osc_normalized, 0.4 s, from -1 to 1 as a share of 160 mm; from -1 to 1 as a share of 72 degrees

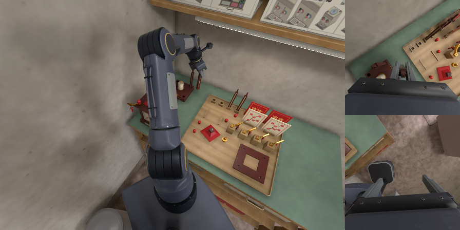R 342 -463 417, 0 0 -100, 0 -100 0, 110. L 486 597 225, 42 -7 -91, -16 -99 1, 16. Base. Head 62 55. Camera 6 64 794, 27 51 -82, 88 -47 0

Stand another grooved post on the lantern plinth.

[0.000, 0.000, 0.000, 0.000, 0.000, 0.000, -1.00, -0.174, 0.340, 0.040, -0.001, 0.000, 0.230, 0.99, 0.000, 0.000, 0.000, 0.000, 0.000]
